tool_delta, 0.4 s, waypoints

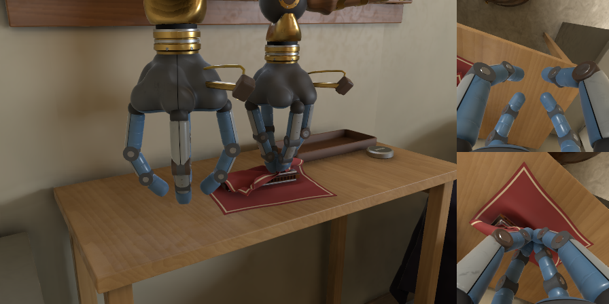R 92 238 722, 0 100 0, -93 0 -36, 2, tips 0 -10 180, 8 2 180, -1 12 184, -12 3 180. L -66 209 539, 0 100 0, 8 0 -100, 44, tips 0 32 178, 32 0 179, 0 -32 179, -31 0 179. Base. Camera 1059, 0 29 96, 100 1 0

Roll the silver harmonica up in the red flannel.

R496500497500500500498t500519488i477498484m501467480r527497483 L500500500500500500501t500500500i500500500m500500500r500500500 B500500500
